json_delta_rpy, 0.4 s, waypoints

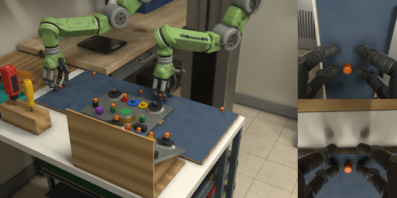R 594 -340 28, 0 0 -100, -99 -12 0, 27, tips 18 -21 147, 18 21 147, -18 21 146, -18 -21 146. L 383 82 29, -1 0 -100, 99 11 -1, 25, tips 19 20 147, 18 -20 146, -18 -20 146, -18 20 146. Base. Camera 1470 883 793, -67 -54 -50, -63 78 -1

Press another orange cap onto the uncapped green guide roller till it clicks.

{"right": {"position": {"x": -0.2, "y": -0.4, "z": -0.7}, "thumb": {"thumb_x": 0.0, "thumb_y": -0.1, "thumb_z": 0.0}, "index": {"index_x": 0.0, "index_y": 0.1, "index_z": -0.1}, "middle": {"middle_x": 0.0, "middle_y": -0.2, "middle_z": 0.6}, "ring": {"ring_x": 0.0, "ring_y": -0.1, "ring_z": 0.0}}, "left": {"position": {"x": 0.1, "y": -0.4, "z": -3.1}, "rotation": {"roll": 0.0, "pitch": -0.1, "yaw": 0.0}, "grip": 0.21, "thumb": {"thumb_x": 0.0, "thumb_y": 0.9, "thumb_z": 0.3}, "index": {"index_x": 0.0, "index_y": -1.0, "index_z": 0.3}, "middle": {"middle_x": 0.0, "middle_y": -1.7, "middle_z": 0.4}, "ring": {"ring_x": 0.0, "ring_y": 2.0, "ring_z": 0.3}}}
